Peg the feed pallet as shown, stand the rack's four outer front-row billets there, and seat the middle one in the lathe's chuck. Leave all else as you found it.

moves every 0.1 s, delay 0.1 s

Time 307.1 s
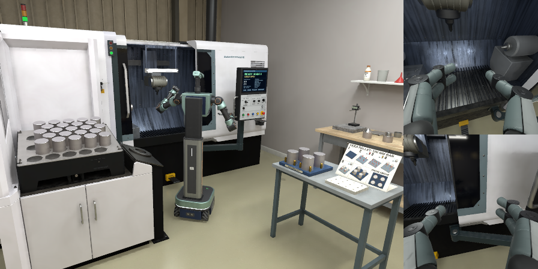C515 R572659999464499593593500536095t500443645i512555647m488555647e587673989 L404602999472534590595498530055t500536645i512465646m488465646e376637999

hold
hold
hold
L498488491503498503500
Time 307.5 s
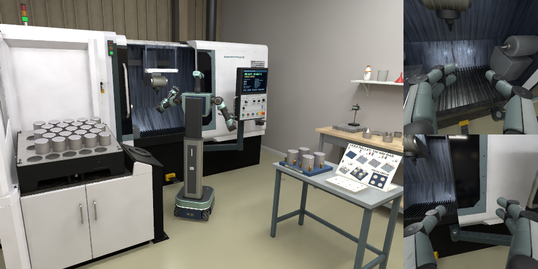C515 R572659999464500593593500536095t500443645i512555647m488555647e587673989 L404602999472534590595499530055t500536645i512465646m488465646e377637999

L497475482505497506500
L494460471509495509500
L491450464511493511500
L487444463512491512500
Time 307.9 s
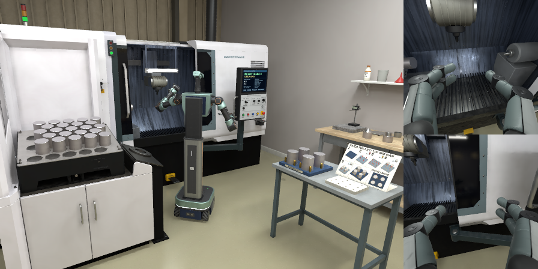C515 R572659999464499593593500536095t500443645i512555647m488555647e587673989 L402590999465523591594505535055t500536645i512465646m488465646e375634999

L484443465511490512500
L481444467511489511500
L478447466511489509500
L472449464510488507500
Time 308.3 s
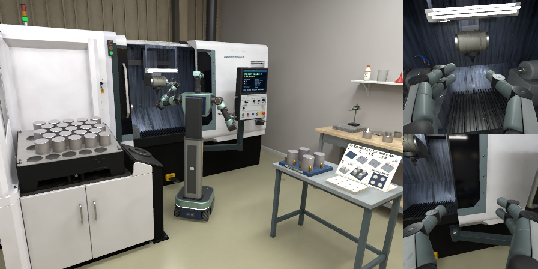C515 R572659999464500593593500536095t500443645i512555647m488555647e587673989 L395567999451503587586512549055t500536645i512465646m488465646e375627999

L466451464509487506500
L462451465508486504500
L460454467507486502500
L458458470505487500500
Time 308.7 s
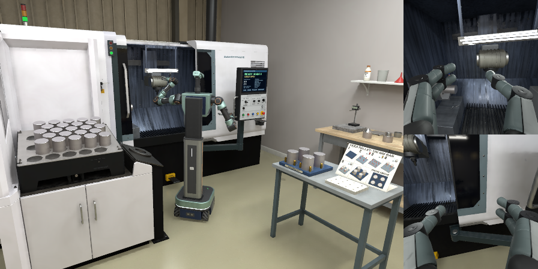C515 R572659999464499593593500536095t500443645i512555647m488555647e587673989 L381547999436489576575511565055t500536645i512465646m488465646e369615999

L454461470504486498500
L449463469503486496500
L445466470501487494500
L444473470500488492500
